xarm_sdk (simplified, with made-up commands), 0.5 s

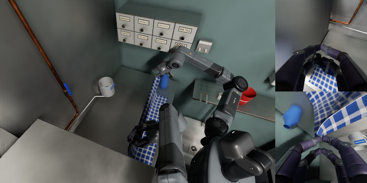R 515 -589 317, 51 -29 -81, 49 87 0, 0, tips 22 -8 177, 22 11 177, -22 7 178, -22 -7 178. L 479 -27 322, 68 33 -65, 42 -91 -2, 0, tips 23 5 177, 22 -8 178, -22 -10 177, -22 9 177. Camera 364 235 1078, 22 -60 -77, -93 -36 1
right.set_servo_cartesian([514.8, -588.6, 317.3, -179.9, 36.2, 150.4])
right.set_gripper_position(0)
right.move_thumb(22.3, -7.8, 176.7)
right.move_index(22.1, 11.4, 177.1)
right.move_middle(-22.1, 6.7, 177.8)
right.move_ring(-22.1, -6.6, 178.0)
left.set_servo_cartesian([479.3, -27.0, 321.7, -178.4, -49.3, 23.6])
left.set_gripper_position(0)
left.move_thumb(22.5, 4.5, 177.0)
left.move_index(22.1, -7.8, 178.0)
left.move_middle(-22.1, -10.0, 176.6)
left.move_ring(-22.1, 9.2, 176.5)

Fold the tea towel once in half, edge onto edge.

right.set_servo_cartesian([518.9, -588.7, 322.8, -179.9, 36.7, 150.4])
right.move_thumb(22.3, 5.3, 170.7)
right.move_index(22.1, -9.6, 168.1)
right.move_middle(-22.1, -14.5, 166.9)
right.move_ring(-22.1, 15.4, 167.0)
left.set_servo_cartesian([483.8, -27.0, 329.9, -177.5, -50.1, 22.7])
left.move_thumb(22.5, -21.8, 162.0)
left.move_index(22.1, 31.4, 153.9)
left.move_middle(-22.1, 25.4, 156.3)
left.move_ring(-22.1, -26.7, 155.4)
